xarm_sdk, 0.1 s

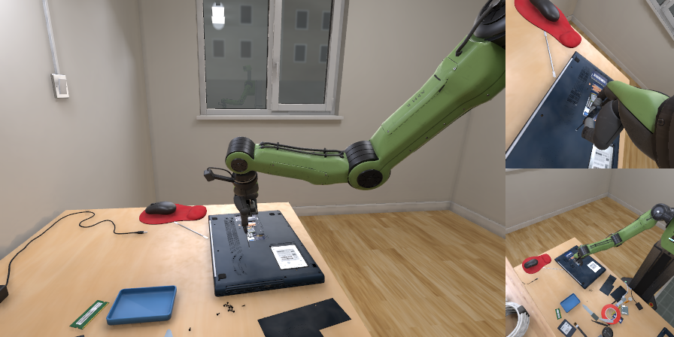R 480 -422 826, -12 24 -96, -10 -97 -23, 0, tips 19 36 106, 19 57 108, 6 45 63, -10 43 56. Camera 543 244 1181, -11 -96 -27, -99 11 1
arm.set_servo_cartesian([480.2, -422.1, 826.0, -166.3, 7.9, -3.7])
arm.set_gripper_position(0)
arm.move_thumb(18.9, 36.2, 106.1)
arm.move_index(18.8, 57.0, 108.1)
arm.move_middle(6.5, 45.3, 63.0)
arm.move_ring(-10.1, 43.4, 55.9)

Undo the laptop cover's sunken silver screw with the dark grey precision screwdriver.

arm.set_servo_cartesian([472.6, -417.9, 825.4, -170.7, 0.2, 6.7])
arm.move_thumb(22.0, 57.4, 92.1)
arm.move_index(23.2, 36.7, 93.3)
arm.move_middle(6.5, 44.9, 63.0)
arm.move_ring(-10.1, 43.0, 55.9)
